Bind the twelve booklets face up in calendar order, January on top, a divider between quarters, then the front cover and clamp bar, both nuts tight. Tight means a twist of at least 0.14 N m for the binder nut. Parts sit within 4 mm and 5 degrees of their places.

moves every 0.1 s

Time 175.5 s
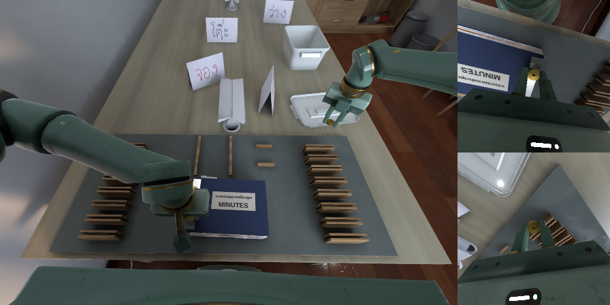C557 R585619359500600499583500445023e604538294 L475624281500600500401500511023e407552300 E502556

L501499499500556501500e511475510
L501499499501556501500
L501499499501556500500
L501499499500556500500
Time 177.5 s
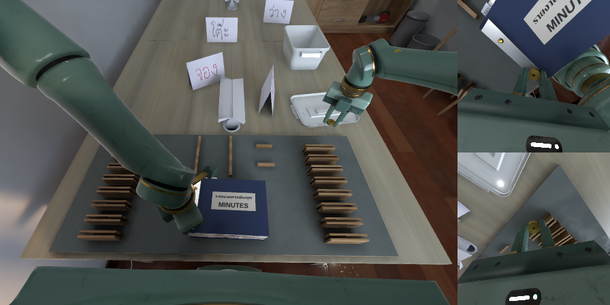C557 R585619359500600499583500445023e604538294 L475624281500600500544500410023e431517307 E502556

L502499499501552500500
L502499499500533500500
L502499499500512500500
hold
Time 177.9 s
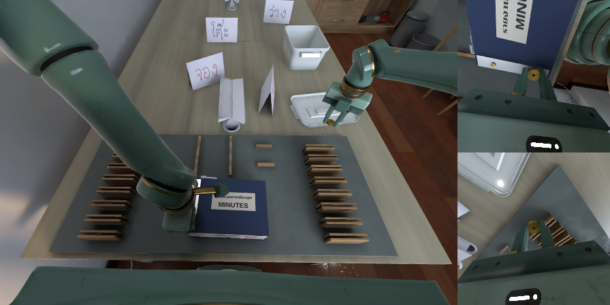C557 R585619359500600499583500445023e604538294 L475624281499600500495500400023e438512306 E502556

hold
L502499499500497499514
L502499499500491499507
L501499499500473499500
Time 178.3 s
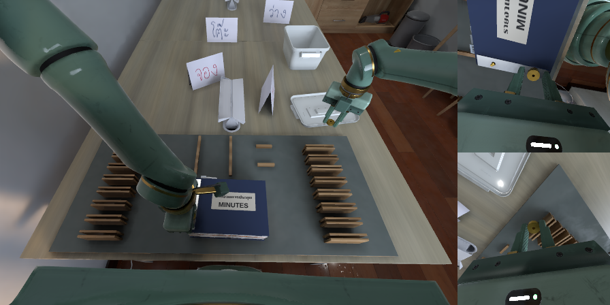C557 R585619359500600499583500445023e604538294 L475624281500600500500500400029e437512306 E502556

L500500500500456500500
L500500500500448500500
L500500500500447500500
L500499500500447499500
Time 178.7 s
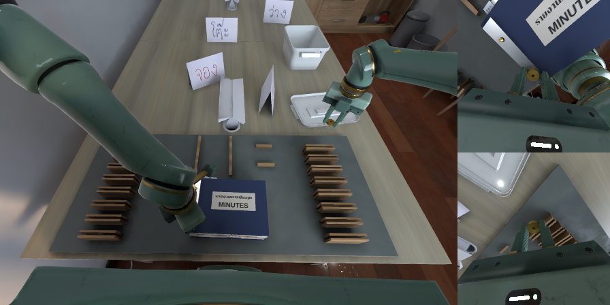C557 R585619359500600499583500445023e604538294 L475624281499600500565500424030e428521307 E502556

L499499500500447499500
L499500500500447499500
L500500499500447500500
L500500500500447500500
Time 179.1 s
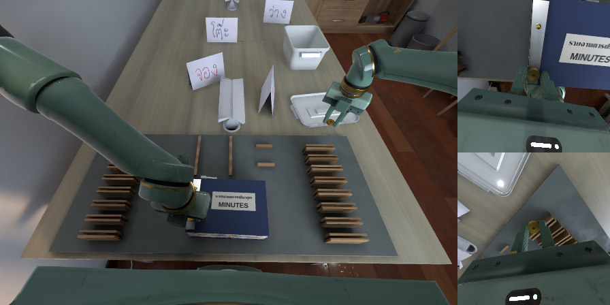C557 R585619359500600499583500445023e604538294 L475624281499600500600501493030e419531306 E502556

L500500500500448499500
L500500499500448499500
L500500499500447499500
L500500500500447499500
